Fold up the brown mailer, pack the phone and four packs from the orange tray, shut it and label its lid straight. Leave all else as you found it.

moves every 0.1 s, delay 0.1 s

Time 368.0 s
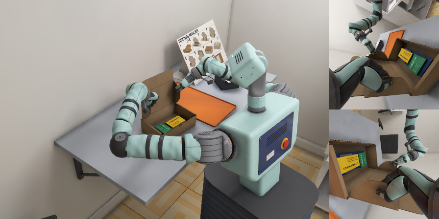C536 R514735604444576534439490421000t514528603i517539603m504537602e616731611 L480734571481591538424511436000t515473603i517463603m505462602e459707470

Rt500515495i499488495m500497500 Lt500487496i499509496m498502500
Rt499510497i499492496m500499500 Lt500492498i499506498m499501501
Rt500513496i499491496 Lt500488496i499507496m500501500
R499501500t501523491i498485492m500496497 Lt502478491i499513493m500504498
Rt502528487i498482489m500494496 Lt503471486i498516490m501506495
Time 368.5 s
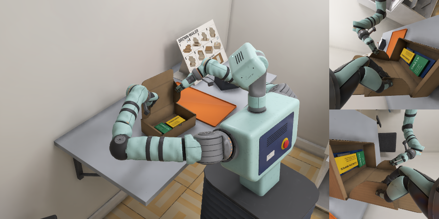C536 R514735604443574534438488422000t514526603i516538604m504537603e617734610 L480734571482590540426514434000t514475604i518465603m504463604e459708469

Rt503530486i498480488m501492496 Lm501506496
Rt503531486i497480487m501492496 Lt503468485i497518488m502508496
Rt503530486m501492496 Lt503470486i497519487
Rt502529487
R500501499500500501500
R503504497503501504500 L502503499504501503500
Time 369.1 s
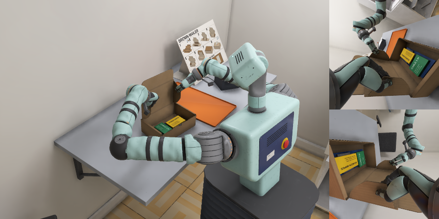C536 R514735604443574535438488422000t514527603i517537604m504535604e617734610 L480735571482590540426514434000t514473603i517464603m503463604e459708469

R506507494507502506500 L505505497507503507500
R508508492508503508500 L506506496508503508500t503471487i496520487m501509495
R508508492508503509500 L505507496509503509500
R509510491510502510500 L507509493510502510500
R510512490512501511500m501491494e516531479 L509511491512501511500
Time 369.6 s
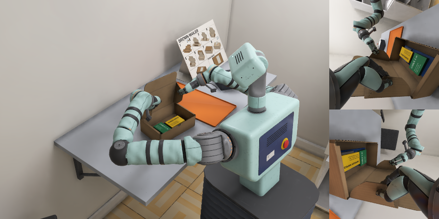C536 R517737601436562545436490424000t513527603i517536603m504536604e624741606 L482737569474582551422513439000t515473603i518464603m504464604e459712464

R509511491511500510500e515530478 L509510491512500511500
R507510492510500509500t504530486e513524480 L508509492510500510500
R505510493509500508500 L507507494508501508500
R505510494508500507500 L507507495508500507500
R505509495507500507500 L506507495508500507500
